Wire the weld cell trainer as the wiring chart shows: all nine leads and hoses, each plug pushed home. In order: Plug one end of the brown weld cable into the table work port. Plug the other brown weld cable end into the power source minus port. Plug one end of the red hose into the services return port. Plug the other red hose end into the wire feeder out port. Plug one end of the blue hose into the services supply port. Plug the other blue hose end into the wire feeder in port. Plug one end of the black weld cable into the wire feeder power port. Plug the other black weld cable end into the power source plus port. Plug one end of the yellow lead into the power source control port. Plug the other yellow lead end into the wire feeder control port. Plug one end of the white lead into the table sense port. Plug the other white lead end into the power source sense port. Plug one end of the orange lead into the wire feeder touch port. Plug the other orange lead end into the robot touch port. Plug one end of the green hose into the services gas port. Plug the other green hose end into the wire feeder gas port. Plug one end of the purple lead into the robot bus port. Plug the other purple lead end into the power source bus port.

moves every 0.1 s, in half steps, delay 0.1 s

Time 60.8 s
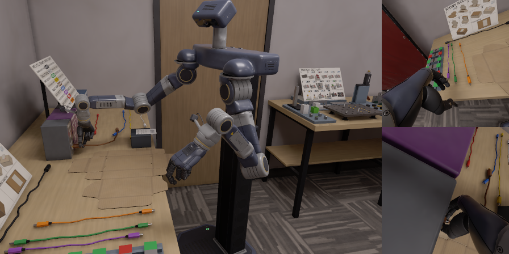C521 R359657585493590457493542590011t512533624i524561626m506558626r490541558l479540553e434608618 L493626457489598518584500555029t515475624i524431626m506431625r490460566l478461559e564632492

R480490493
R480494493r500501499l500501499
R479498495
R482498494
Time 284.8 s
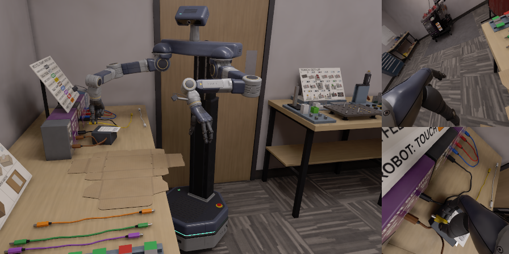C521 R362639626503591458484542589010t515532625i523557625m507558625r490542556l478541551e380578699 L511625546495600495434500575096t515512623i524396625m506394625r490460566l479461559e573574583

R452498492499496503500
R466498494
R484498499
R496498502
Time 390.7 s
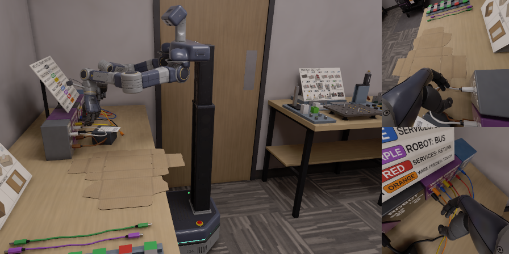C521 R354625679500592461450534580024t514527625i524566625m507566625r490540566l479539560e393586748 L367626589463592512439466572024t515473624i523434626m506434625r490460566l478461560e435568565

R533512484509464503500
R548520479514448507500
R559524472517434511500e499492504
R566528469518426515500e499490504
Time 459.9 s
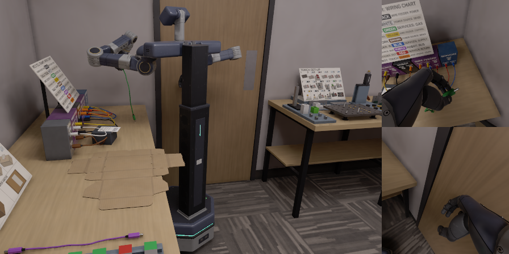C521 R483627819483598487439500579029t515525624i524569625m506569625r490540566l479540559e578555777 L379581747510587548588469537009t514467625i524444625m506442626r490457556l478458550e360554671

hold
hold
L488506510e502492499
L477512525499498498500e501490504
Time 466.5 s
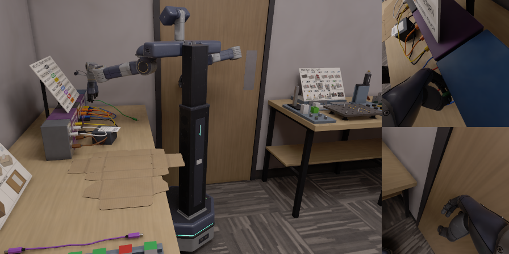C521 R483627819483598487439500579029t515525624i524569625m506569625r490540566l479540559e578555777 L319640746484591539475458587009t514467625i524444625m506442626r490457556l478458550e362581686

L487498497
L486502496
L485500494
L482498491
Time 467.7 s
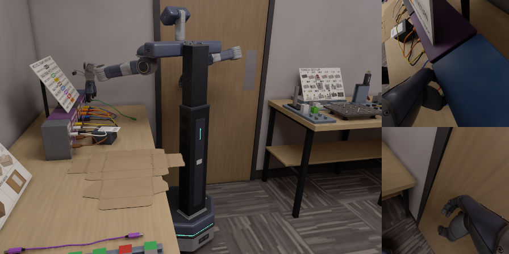C521 R483627819483598487438500579029t515525624i524569625m506569625r490540566l479540559e578555777 L316640745485591539475458587008t511465624i523443626m511442626r490457556l478458550e363580688

L499498496
hold
hold
L502498496
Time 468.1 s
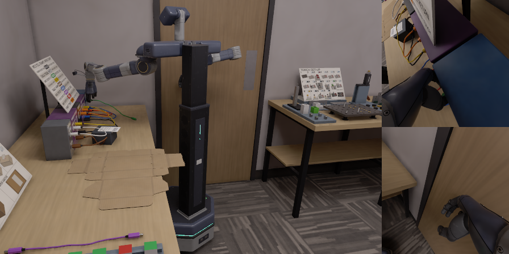C521 R483627819483598487438500579029t515525624i524569625m506569625r490540566l479540559e578555777 L317640745484591539475458587008t512466624i523443626m510442626r490457556l478458550e362581687

L503498497t504474490i498513495m495513494
L503498497t501491498i499504499m498504499
Lt500501500i500499500m501499500
Lt500502500i500498500m502498500
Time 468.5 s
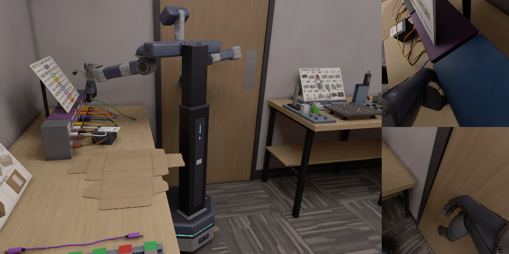C521 R483627819483598487438500579029t515525624i524569625m506569625r490540566l479540559e578555777 L317639745483590539475458587010t512466625i523442626m508441626r490457556l478458550e362581687

L503498497t500503499i500497499m502497499
Lt500503499i500496499m501496499
Lt501505500i500494500m500494500r500501504l500501503
Lt502503500m498496500r500501503
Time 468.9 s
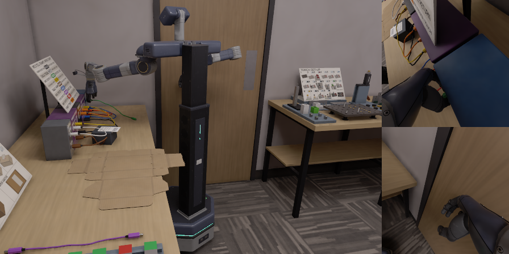C521 R483627819483598487439500579029t515525624i524569625m506569625r490540566l479540559e578555777 L317639745483590539476458587016t512470624i523439625m511438625r490457556l478458550e362581686

Lr500502506l501502506
Li500499500m497500500r500501504l501501503
hold
L502498499m498501500r500500502l500500502
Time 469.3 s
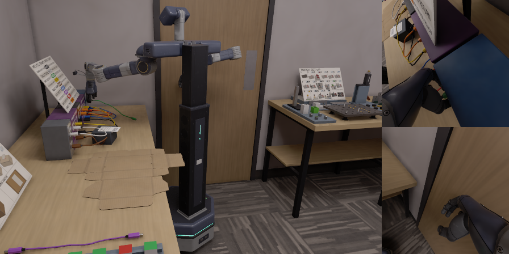C521 R483627819483598487439500579029t515525624i524569625m506569625r490540566l479540559e578555777 L317639745483590539476458587023t514473624i523434626m508434625r490459562l479461556e362581686

L503496497r500500502
L505486493r500500502
L509476489r500500502l500500502
L525466492498506501500r500500502e495486481
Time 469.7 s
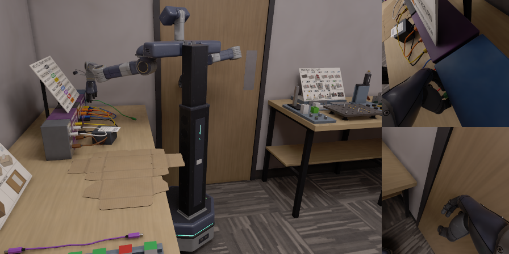C521 R483627819483598487439500579029t515525624i524569625m506569625r490540566l479540559e578555777 L317638745483590539476458587023t514473624i523434625m507434625r490459564l478461558e362581686

L543460498494514505500e495484481
L566460513491524511500e497486490
L583464524489530515500l501500500e498488501
L576472525490528513500
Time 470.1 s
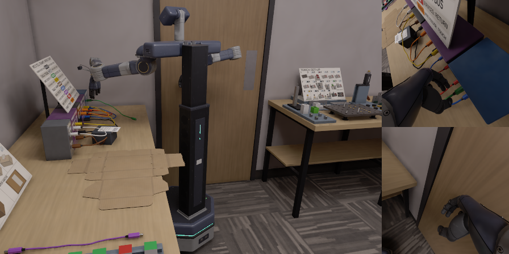C521 R483627819483598487438500579029t515525624i524569625m506569625r490540566l479540559e578555777 L326630745483591538487460591023t514473624i523434625m507435625r490459566l478461559e361578681

L556482521493522511500
L534490513495514507500
L517494504
L507496499500502500500
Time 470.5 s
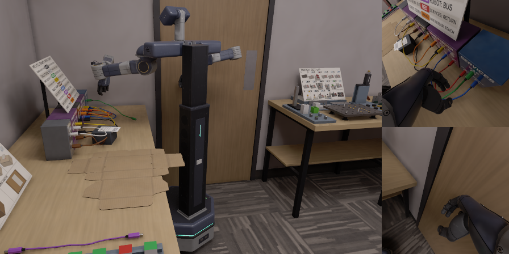C521 R483627819483598487439500579029t515525624i524569625m506569625r490540566l479540559e578555777 L339626750481592535506465594023t514473624i523434625m507435625r490459566l479461559e361577683

hold
hold
hold
L507500486497518500500m500499500
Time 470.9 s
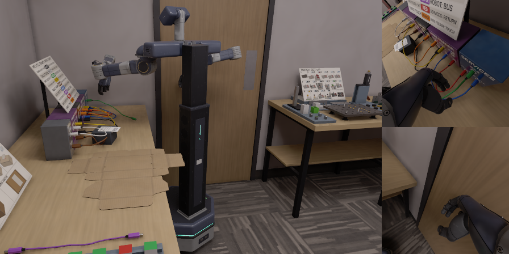C521 R483627819483598487439500579029t515525624i524569625m506569625r490540566l479540559e578555777 L340626750481592535507466594023t514473624i523434625m507435625r490459566l479461559e361577684

L511500473493540501500i500499500
L517500457491558502500e493488445
L522500448491570505500m500499500e495484429
L526500444490580506500e499482415
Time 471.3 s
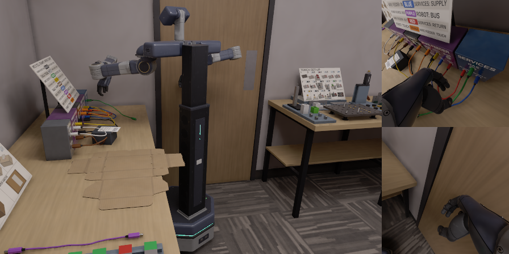C521 R483627819483598487438500579029t515525624i524569625m506569625r490540566l479540559e578555777 L343626744492593535538471588024t514473624i523434625m507434625r490459566l479461559e360576676

L528500443488584507500t501501501i500499500e505480410
L528500443491586511500e514478405
L528502443493586511500t501501500m500499500e525480396
L529502442493586511500e537482388
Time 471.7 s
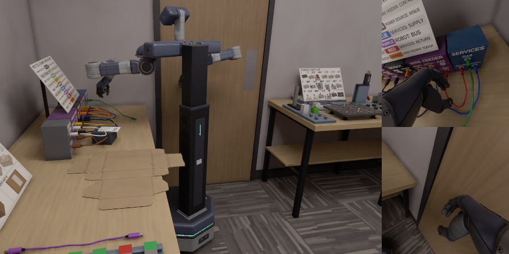C521 R483627819483598487439500579029t515525624i524569625m506569625r490540566l479540559e578555777 L350626732506596528586481548026t515474625i523433625m507433626r490459566l479461559e361571656

L529500442496586511500t500501500i500499500e553486383
L531502443500586513500t500501500e571484376
L531502443502584514500t500501500m500499500e586482378
L531500443502582512500e599478388
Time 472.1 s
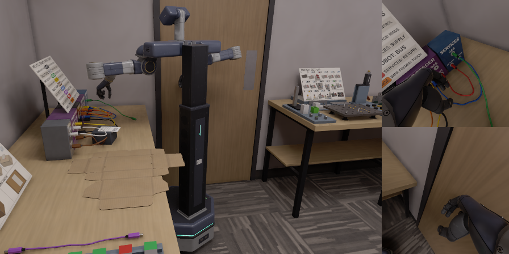C521 R483627819483598487438500579029t515525624i524569625m506569625r490540566l479540559e578555777 L356627719512597519599490486028t515474624i523432625m507432626r490459566l479461559e373567629

L529500447503578510500e596452412
L521500456506564508500e576430447
L513500468507546505500e551440473
L504500483503524503500
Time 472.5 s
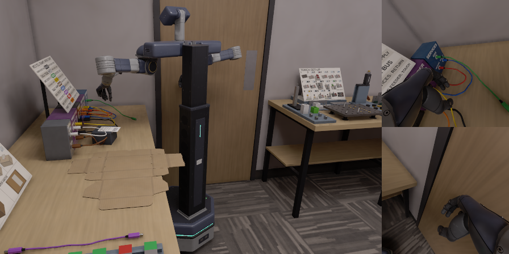C521 R483627818483598487439500579029t515525624i524569625m506569625r490540566l479540559e578555777 L362627708514598515578498437028t515475624i523432625m507431626r490459566l479461559e392557611

L500500494501508502500
hold
hold
hold
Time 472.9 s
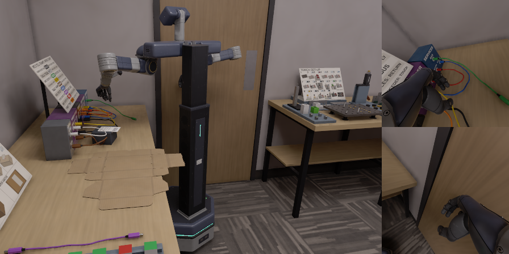C521 R483627819483598487438500579029t515525624i524569625m506569625r490540566l479540559e578555777 L362627707514598515573500432028t515475624i523432625m507431626r490459566l479461559e396554609

B500500506
B501501516
B501502527
B502503538
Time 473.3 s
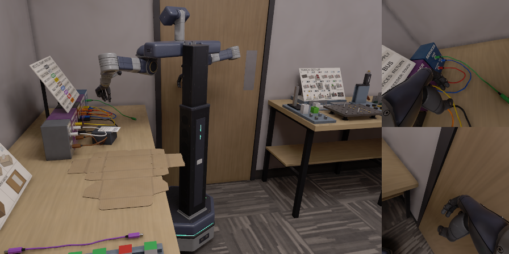C521 R479627819484598486436500577029t515525624i524569625m506569625r490540566l479540559e576555779 L362627703514598516576500435028t515475624i523432625m507431626r490459566l479461559e397554607

B502503548
B503504556
B503505563
B503505569
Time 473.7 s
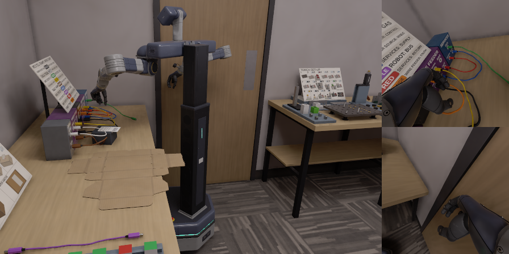C521 R458627815486598484425500566029t515525624i524569625m506569625r490540566l479540559e561555790 L360627683511598518585500447028t515475624i523432625m507431626r490459566l479461559e408554595

B503505573
B503505576
B503505577
B504505577
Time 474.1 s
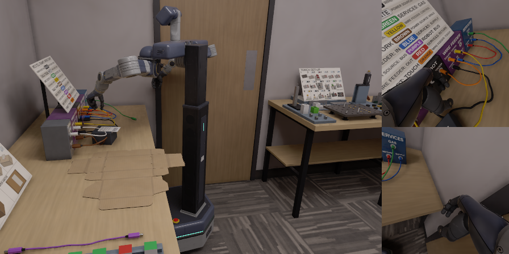C521 R428627805490598481412500547029t515525624i524569625m506569625r490540566l479540559e536555804 L363627654507598520595500468028t515475624i523432625m507431626r490459566l479461559e429554580

B504505574
B503505570
B503505564
B503504556
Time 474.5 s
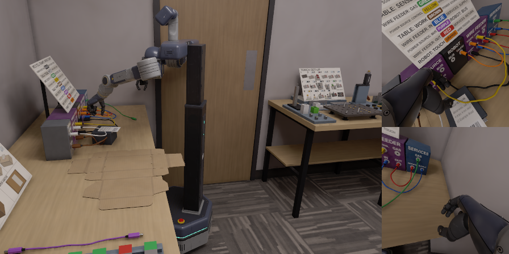C521 R402627789495598480404500527029t515525624i524569625m506569625r490540566l479540559e506555812 L371627627502598521599500489028t515475624i523432625m507431626r490459566l479461559e454554569

B502503548
B501503539
B501502528
B501501517
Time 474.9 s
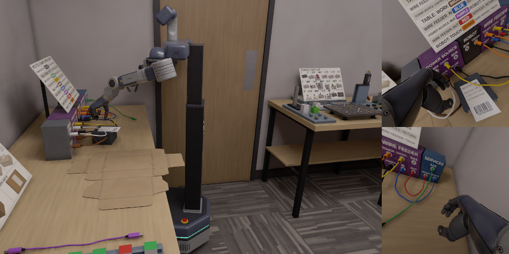C521 R388627776497598479401500513029t515525624i524569625m506569625r490540566l479540559e487555813 L380627612499598521600500503028t515475624i523432625m507431626r490459566l479461559e472554565

L502498500
hold
hold
hold
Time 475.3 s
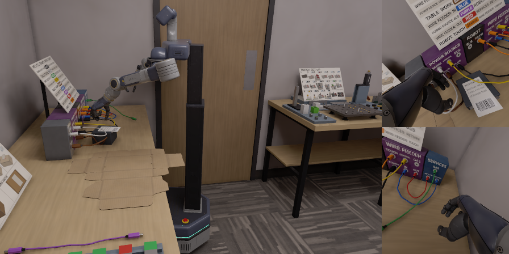C521 R386627774498598479401500511029t515525624i524569625m506569625r490540566l479540559e482555813 L382627610499598521600500505028t515475624i523432625m507431626r490459566l479461559e475554565

hold
R502500496500498500500t500501500
R506508477502482502500t500503500m500499500
R509516453504464502500t501508499i500498500m500497500r500500498l500500499
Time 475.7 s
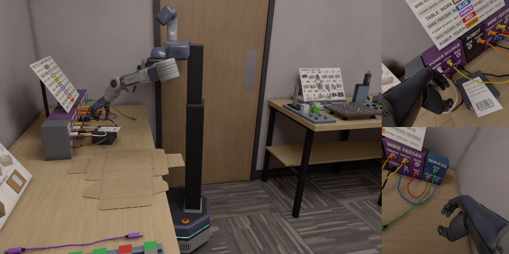C521 R387627773498598479400500509029t515525624i524569625m506569625r490540566l479540559e482555813 L382627609499598521600500505028t515475624i523432625m507431626r490459566l479461559e475554565

R513524429508446505500t500502500i499500500m500499500r499500500l500499500
R517532411509432507500t501507498i499496499m500497499r500500498l500500499e448518513
R518538403507426507500t500499500i500500501m500499500r500500501l500500501
R518542403505428509500t500505499i500498500m500497499r500500499l500500499
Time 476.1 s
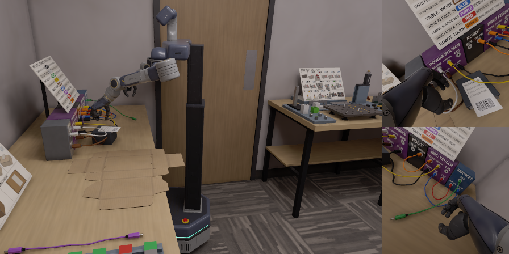C521 R390634756502599485406497465019t516532623i523567625m506566624r490540565l479539559e475558815 L382627610499598521600500505028t515475624i523432625m507431626r490459566l479461559e475554565

R517550413503436508500t499497501i501502501m500501501r500500501l500500501
R515558427503444506500t500504499i500497499m500498499r500500499l501500499e429554503
R514562443503454506500t500495501i500499500m500501501r500500501l501500501e438550498
R513560455501464506500i500499500e452550493
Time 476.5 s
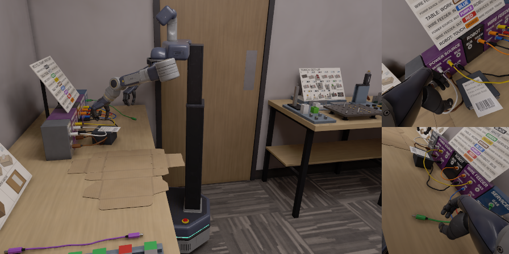C521 R393646739503599489432495426017t515533623i523566625m506565624r490540565l479539559e460569817 L382627609499598521600500505028t515475624i523432625m507431626r490459566l479461559e475554565

R509548469500476504500m500501501l500500501e467540493
R506532479500484504500e477526494
R503518488500490502500
R503510494
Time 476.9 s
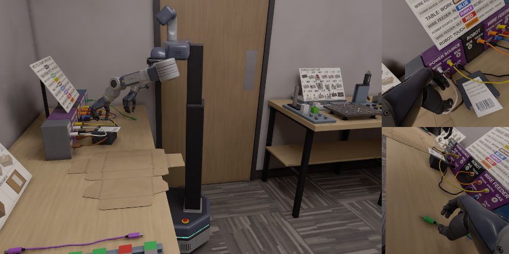C521 R394655732502600490447493416023t515528624i524566625m506566625r490540566l479539560e451577815 L382627609499598521600500505028t515475624i523432625m507431626r490459566l479461559e475554565

R502504498500498500500
R502500500
hold
hold
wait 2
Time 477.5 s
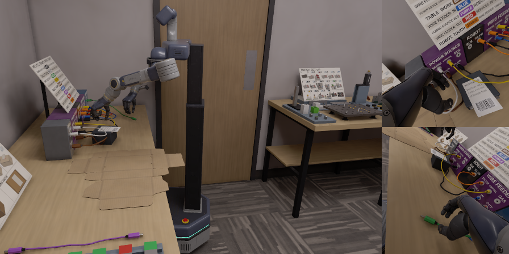C521 R394656732502600490448493415023t515528624i524566625m506566625r490540566l479539560e450578815 L382627609499598521600500505028t515475624i523432625m507431626r490459566l479461559e475554565

R502500502
hold
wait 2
R510508497505504507500
R519514492507506511500
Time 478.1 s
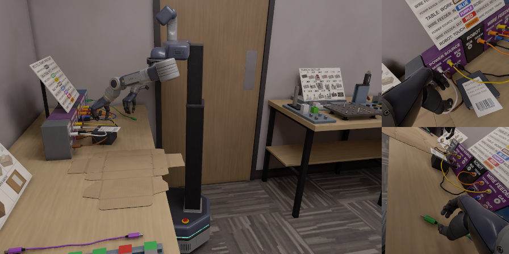C521 R394656732502600490448493415023t515528624i524566625m506566625r490540566l479539560e451578815 L382627609499598521600500505028t515475624i523432625m507431626r490459566l479461559e475554565

R525518486507506513500
R523524486507506513500
R515526491505504509500
R506526499
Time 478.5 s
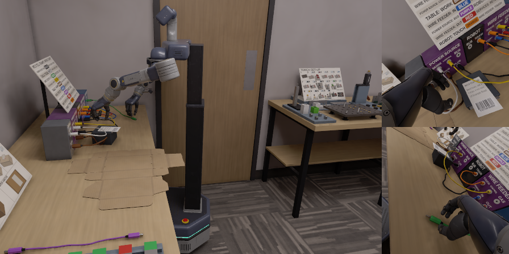C521 R398661730493600496444493417023t515528624i524566625m506566625r490540566l479539560e457586814 L382627609499598521600500505028t515475624i523432625m507431626r490459566l479461559e475554565

R502524500
R500518500
R502510500
hold
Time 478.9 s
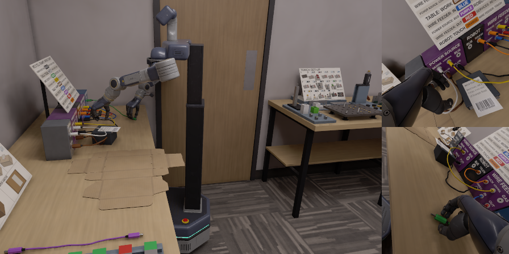C521 R398666729492600497444493417023t515528624i524566625m506566625r490540566l479539560e459591812 L382627609499598521600500505028t515475624i523432625m507431626r490459566l479461559e475554565

hold
Rt500504500i500496500m500496500
Rt500505500i500495500m500495500
Ri500495500m500495500
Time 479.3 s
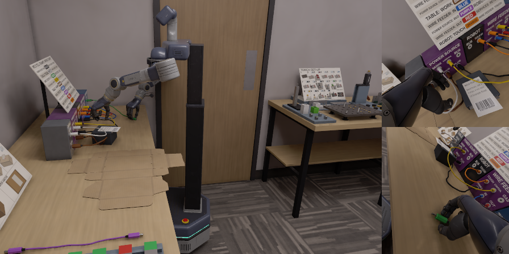C521 R399666729492600497444493417021t515528624i524565625m506565625r490540566l479539560e459591812 L382627609499598521600500505028t515475624i523432625m507431626r490459566l479461559e475554565

Rt500504500i500495500m500495500
Rt500504500i500495500m500495500
Rt500499500i500495500m500500499
Rt500505498i500498499m500497498
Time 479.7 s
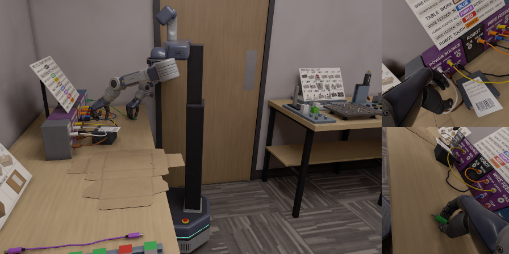C521 R398666729492600497444493417012t515532625i524559626m506560626r490540566l479539560e459591812 L382627609499598521600500505028t515475624i523432625m507431626r490459566l479461559e475554565

Rt501513496i499496498m500494497r500500498l500500498
Rt502521493i498493497m500491497r500500497l501500497
Rt502520493i498491497m499491496r500500497
Rm499490496r500500497l501501497
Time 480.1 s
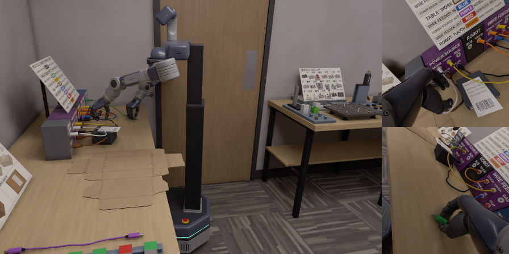C521 R399666729492600497444493417010t515534624i524558625m507559625r490540564l479539558e459591812 L382627609499598521600500505028t515475624i523432625m507431626r490459566l479461559e475554565

Ri498490496r500500497
Rr500500497l500500498
Rr500500497l500500498
hold
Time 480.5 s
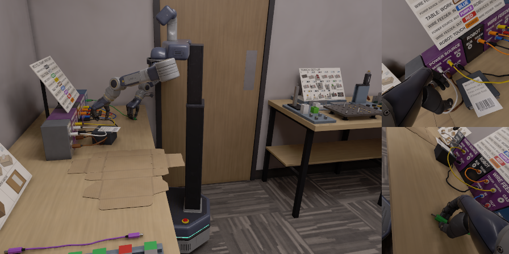C521 R399666729492600497444493417009t516534624i523558625m506559625r490540561l479540555e459591812 L382627609499598521600500505028t515475624i523432625m507431626r490459566l479461559e475554565

Rr500501497l500501498
hold
hold
Rr500501499l500501498
hold
hold
Rr499502499
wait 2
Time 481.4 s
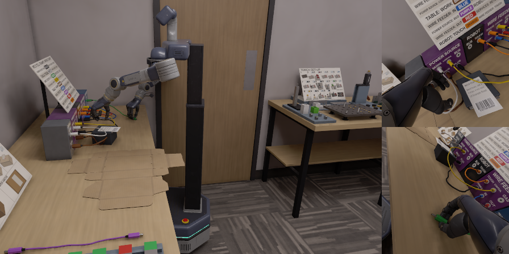C521 R398666729492600497444493417009t515534624i523558625m506559625r490543556l478542551e459591812 L382627609499598521600500505028t515475624i523432625m507431626r490459566l479461559e475554565

hold
R498486502
R496472504502502500500
R492462503502510498500
R488454503502520496500
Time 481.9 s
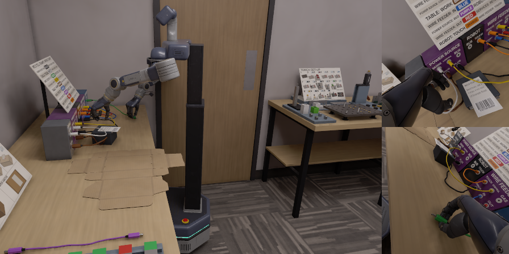C521 R398663730492600498444494418009t516534624i523558625m506559625r490543556l478542551e459590813 L382627609499598521600500505028t515475624i523432625m507431626r490459566l479461559e475554565

R482448500505536494500
R476446500507554491500
R470446499507570487500
R466446499508578485500e429588443
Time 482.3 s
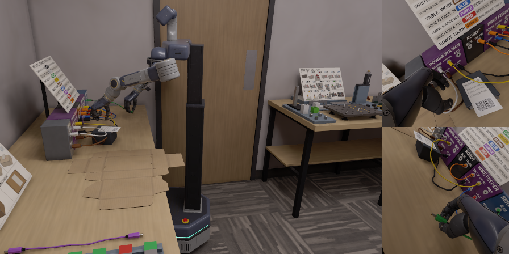C521 R394653730497600502424499436009t516534624i523558625m506558625r490543556l478542551e462600809 L382627609499598521600500505028t515475624i523432625m507431626r490459566l479461559e475554565

R464448498506580484500e400572438
R464450498502582484500e384552432
R464452498500582482500e378530430
R462458498498582482500e382506436
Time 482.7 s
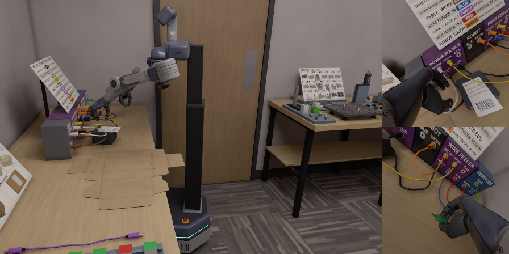C521 R386641730511599502401511490009t516534624i523558625m506559625r490543556l478542551e443616795 L382627609499598521600500505028t515475624i523432625m507431626r490459566l479461559e475554565

R456470498494582483500e390472459
R446480497491580485500e399442482
R436490500489580487500e414430491
R430498499489582489500t501519493i499491497e428430493
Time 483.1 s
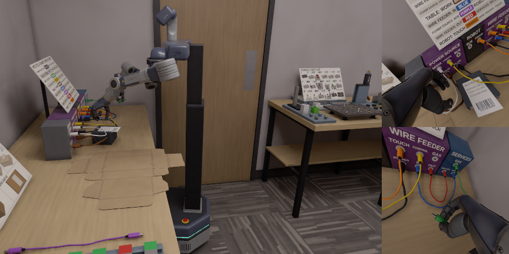C521 R376634729521597487416525548009t516534624i523558625m506559625r490543556l478542551e420611786 L382627609499598521600500505028t515475624i523432625m507431626r490459566l479461559e475554565

R430502499487580493500e442432494
R434506499484576494500e454438493
R442512498486566497500e467452493
R452516499490554499500e475466489
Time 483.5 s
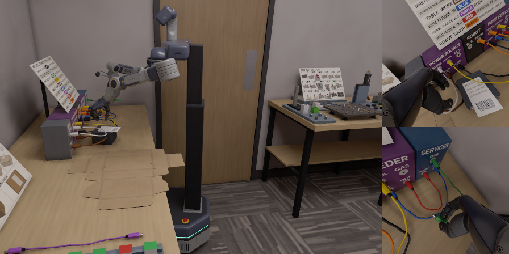C521 R360635728514593466460537584009t515534624i524558625m506559625r490543556l478542551e407596785 L382627609499598521600500505028t515475624i523432625m507431626r490459566l479461559e475554565

R468518499494536501500e485484490
R480516498496518502500
R490510501498508500500
R496504502498504500500
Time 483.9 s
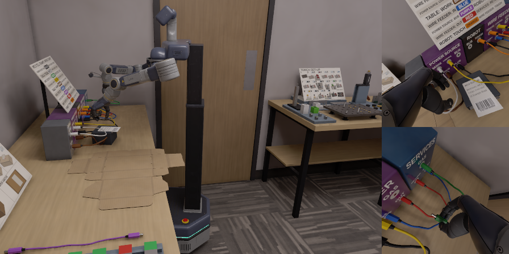C521 R352639727504591459485542590009t515534624i524558625m506559625r490543556l478542551e403592782 L382627609499598521600500505028t515475624i523432625m507431626r490459566l479461559e475554565

hold
R502500500
R502500500500500502500
hold
